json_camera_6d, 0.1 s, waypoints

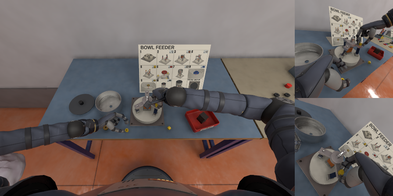R 52 31 654, 0 57 82, -34 -77 54, 15, tips 15 29 124, 24 61 126, 7 58 126, -10 43 56, -22 42 51. L -119 145 643, 74 53 41, -25 79 -56, 31, tips 15 -24 124, 24 -70 126, 7 -70 126, -10 -40 66, -21 -39 60. Base. Head 0 55. Camera 678, 0 -57 -82
{"right": {"position": [0.052, 0.031, 0.654], "rotation": [-0.940, 0.279, -0.198, -0.342, -0.769, 0.540], "gripper": 0.015, "thumb": [0.015, 0.029, 0.124], "index": [0.024, 0.061, 0.126], "middle": [0.007, 0.058, 0.126], "ring": [-0.010, 0.043, 0.056], "little": [-0.022, 0.042, 0.051]}, "left": {"position": [-0.119, 0.145, 0.643], "rotation": [0.624, -0.308, -0.719, -0.254, 0.790, -0.559], "gripper": 0.031, "thumb": [0.015, -0.024, 0.124], "index": [0.024, -0.070, 0.126], "middle": [0.007, -0.070, 0.126], "ring": [-0.010, -0.040, 0.066], "little": [-0.021, -0.039, 0.060]}, "base": [0.000, 0.000, 0.000], "head": [-0.001, 0.959]}

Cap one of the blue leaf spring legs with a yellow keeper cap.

{"right": {"position": [0.052, 0.025, 0.646], "rotation": [-0.938, 0.284, -0.201, -0.348, -0.768, 0.538], "gripper": 0.031, "thumb": [0.016, 0.023, 0.124], "index": [0.024, 0.070, 0.126], "middle": [0.007, 0.070, 0.126], "ring": [-0.010, 0.043, 0.060], "little": [-0.021, 0.040, 0.056]}, "left": {"position": [-0.118, 0.146, 0.643], "rotation": [0.624, -0.307, -0.719, -0.254, 0.790, -0.558], "gripper": 0.031, "thumb": [0.015, -0.023, 0.124], "index": [0.024, -0.070, 0.126], "middle": [0.007, -0.071, 0.126], "ring": [-0.010, -0.041, 0.066], "little": [-0.021, -0.039, 0.060]}, "base": [0.000, 0.000, -0.001], "head": [0.000, 0.946]}
